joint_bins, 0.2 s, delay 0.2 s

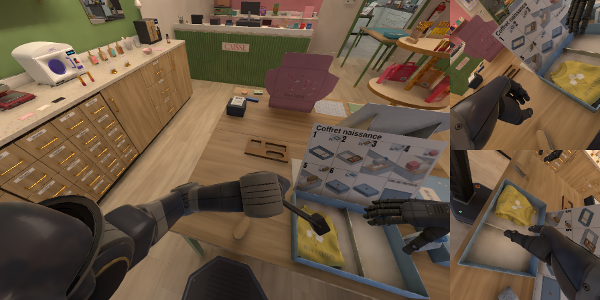R joints 91 75 -76 88 95 -99 -77, 349 -460 138, -7 -26 -96, 26 93 -27, 54, tips 76 61 102, 23 125 114, 4 135 117, -16 134 107, -38 120 89. L joints -11 45 -54 119 14 -116 53, 333 -79 172, -2 -5 -100, -92 39 0, 15, tips 15 -32 125, 21 -62 125, 4 -62 126, -13 -62 122, -28 -64 109. Torso joints 579. Base. Head 14 48. Camera 109 17 619, 65 17 -74, 25 -97 0

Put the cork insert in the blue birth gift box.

128 128 128 128 128 128 128 255 126 127 128 128 126 129 128 128 128 128 127 128 128 128 128 128 128 128 128 128 128 128 39 128 128 128 128 128 128 128 128 128 128 128 128 128 128 128 128 128 128 128 128 128
